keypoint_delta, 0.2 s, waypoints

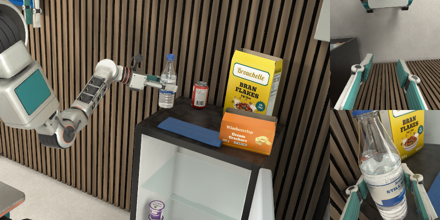R 67 511 1418, 94 22 26, 27 0 -96, 61. L -471 294 1393, 0 100 0, -72 0 70, 50. Camera 1482, 4 40 91, 100 -9 0

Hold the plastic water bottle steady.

R499493499504498491499498509 L499500500502500500502499500
